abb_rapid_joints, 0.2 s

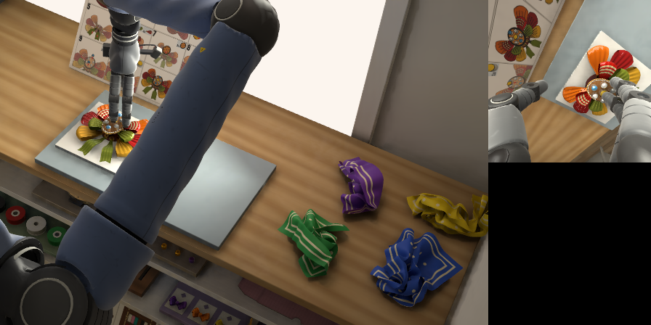R joints 120 8 -117 94 -62 29 -31, 753 112 86, -2 5 -100, -88 -47 0, 108, tips 0 -52 177, 15 84 179, -15 74 176. Torso joints 553. Camera -436 -730 1416, 63 27 -73, 47 -88 8
MoveAbsJ [119.6,7.5,-117.5,94.5,-61.9,28.8,-30.9], vmax, fine, tool0;
g_MoveTo 108.0;
Set_thumb [0.0,-51.7,177.2];
Set_index [15.2,83.5,178.7];
Set_middle [-15.2,74.2,176.4];
Set_torso [553.4];

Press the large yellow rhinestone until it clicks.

MoveAbsJ [120.3,7.7,-117.8,95.3,-60.9,28.0,-30.0], vmax, fine, tool0;
g_MoveTo 124.2;
Set_thumb [0.0,-75.2,176.9];
Set_index [15.2,73.6,178.9];
Set_middle [-15.2,70.3,179.2];
